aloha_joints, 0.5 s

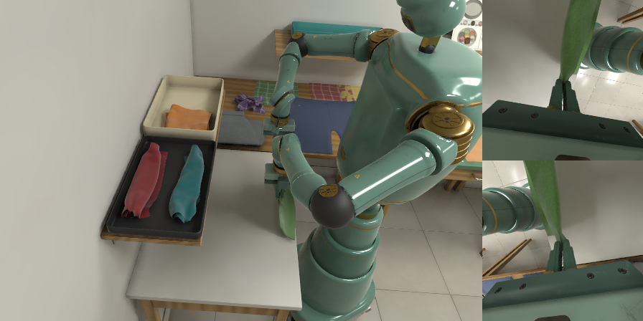R joints 76 36 -102 113 -133 86 -34, 352 -119 211, -4 7 -100, 100 0 -4, 5. L joints 76 35 -101 113 98 -87 16, 351 115 215, -4 -6 -100, -100 0 4, 5. Torso joints 498. Base. Camera 491 851 1028, -1 -74 -68, -100 -4 5
[1.322, 0.616, -1.771, 1.971, 1.706, -1.522, 0.280, 0.04, 1.325, 0.625, -1.786, 1.967, -2.319, 1.499, -0.602, 0.04, 0.498, 0.000, 0.000, 0.000]

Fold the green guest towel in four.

[1.260, 0.570, -1.743, 1.787, 1.623, -1.450, 0.135, 0.04, 1.284, 0.575, -1.782, 1.789, -2.325, 1.412, -0.675, 0.04, 0.498, 0.000, 0.000, 0.000]
